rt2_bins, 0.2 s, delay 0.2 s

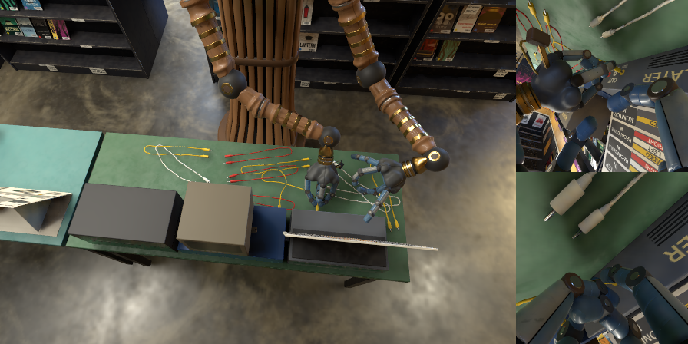R 667 299 844, 65 -3 -76, 76 -3 65, 0, tips 0 17 152, 10 0 178, 0 -24 111, -11 -1 179. L 634 422 959, 19 -81 -55, 16 58 -80, 26, tips 0 23 163, 146 0 157, 0 -22 163, -146 0 158. Base. Camera 1098 121 2061, -41 -6 -91, -9 100 -3

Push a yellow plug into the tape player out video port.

0 130 127 128 128 128 128 255 128 128 128 128 128 128 128 128 128 128 128 128 128 128 128 128 128 128 221 128 128 128 128 128 128 128 128 128 128 128 128 128 128 128
